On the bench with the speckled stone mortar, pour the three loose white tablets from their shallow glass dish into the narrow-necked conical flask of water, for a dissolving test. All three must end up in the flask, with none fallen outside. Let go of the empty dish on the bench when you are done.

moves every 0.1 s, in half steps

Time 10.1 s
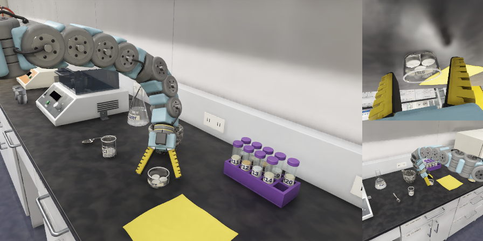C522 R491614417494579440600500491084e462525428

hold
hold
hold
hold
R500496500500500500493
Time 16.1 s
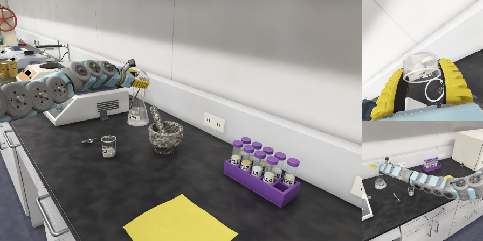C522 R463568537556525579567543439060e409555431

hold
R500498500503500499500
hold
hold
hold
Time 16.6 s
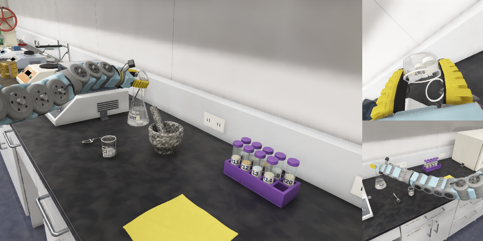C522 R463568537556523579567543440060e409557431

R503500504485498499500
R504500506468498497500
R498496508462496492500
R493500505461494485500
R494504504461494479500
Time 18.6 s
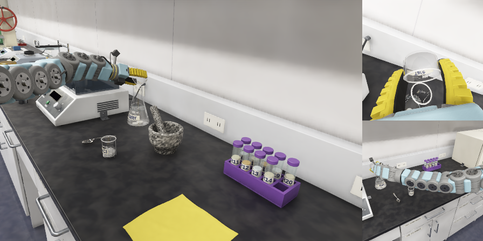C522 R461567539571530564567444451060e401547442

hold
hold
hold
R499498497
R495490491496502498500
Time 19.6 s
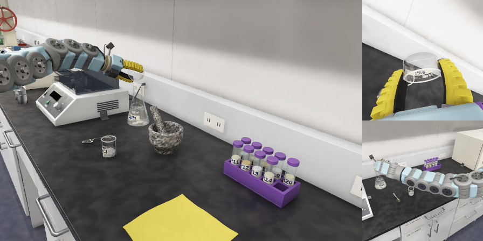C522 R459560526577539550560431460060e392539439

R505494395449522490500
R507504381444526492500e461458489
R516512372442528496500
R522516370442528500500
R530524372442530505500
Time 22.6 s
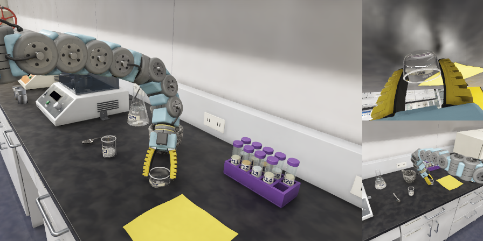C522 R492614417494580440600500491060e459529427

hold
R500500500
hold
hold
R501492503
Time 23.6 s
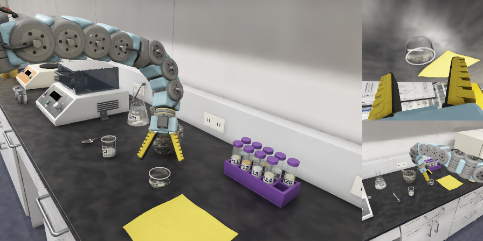C522 R492600420495581441600500491092e458519428

R499446506
R500462504
R502482501
hold
hold
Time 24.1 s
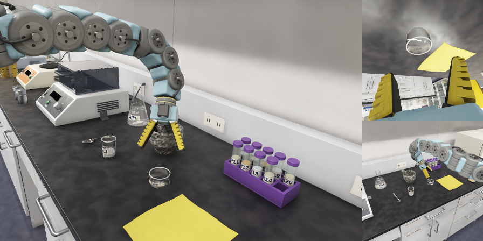C522 R492593421495580441600500491092e458512429

hold
hold
hold
hold
hold
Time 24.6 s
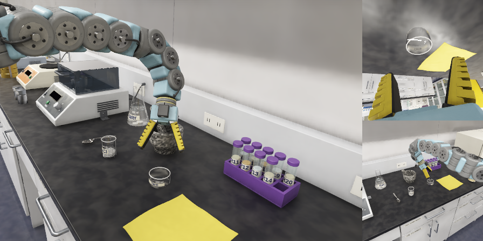C522 R492593421494580440600500491092e458512429

hold
hold
hold
hold
hold
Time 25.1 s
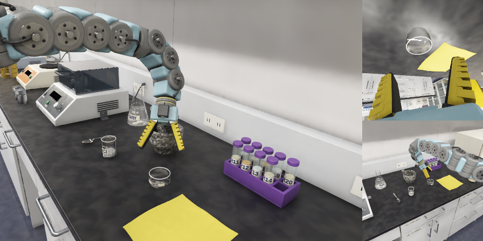C522 R492593421494580440600500491092e458512429

hold
hold
hold
hold
hold
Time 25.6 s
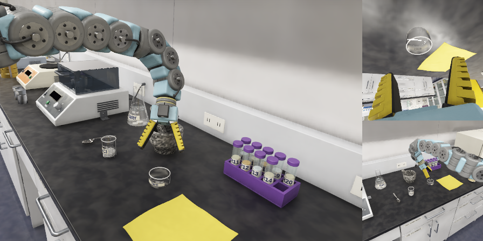C522 R492593421494580440600500491092e458512429

done
